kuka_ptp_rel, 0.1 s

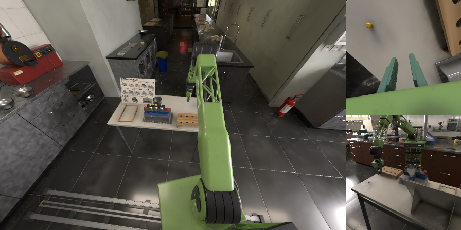R joints 12 60 83 0 37 110, 972 -187 120, 0 0 -100, -85 53 0, 29. Torso joints 816. Base. Camera 19 179 938, 68 -13 -72, -19 -98 0

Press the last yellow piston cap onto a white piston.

PTP_REL {A1 1.18, A2 1.15, A3 -2.03, A4 0.01, A5 0.89, A6 -1.19}
